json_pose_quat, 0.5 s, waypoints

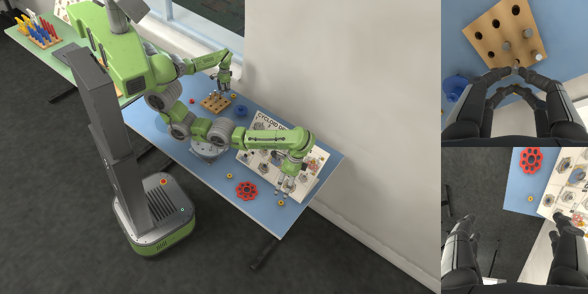R 372 -648 345, 0 0 -100, 87 49 0, 126, tips 18 -74 147, 18 74 147, -18 74 147, -18 -74 147. L 640 159 87, 0 0 -100, 26 97 0, 7, tips 18 12 146, 18 -11 146, -18 -5 145, -18 4 145. Base. Camera -302 -1072 1462, 38 50 -78, 82 -57 4
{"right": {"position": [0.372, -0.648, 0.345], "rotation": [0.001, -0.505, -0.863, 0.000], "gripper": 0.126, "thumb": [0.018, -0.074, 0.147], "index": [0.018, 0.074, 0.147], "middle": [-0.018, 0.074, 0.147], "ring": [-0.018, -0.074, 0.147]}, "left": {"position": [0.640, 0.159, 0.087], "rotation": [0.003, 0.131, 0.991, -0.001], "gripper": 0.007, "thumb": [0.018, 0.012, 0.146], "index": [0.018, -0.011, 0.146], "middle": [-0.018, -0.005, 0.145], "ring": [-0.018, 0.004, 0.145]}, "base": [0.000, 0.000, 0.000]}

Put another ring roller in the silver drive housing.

{"right": {"position": [0.371, -0.648, 0.345]}, "left": {"position": [0.509, 0.060, 0.186], "rotation": [0.001, 0.053, 0.999, 0.001], "gripper": 0.000, "thumb": [0.018, -0.012, 0.132], "index": [0.018, 0.025, 0.124], "middle": [-0.018, 0.027, 0.124], "ring": [-0.018, -0.027, 0.123]}}
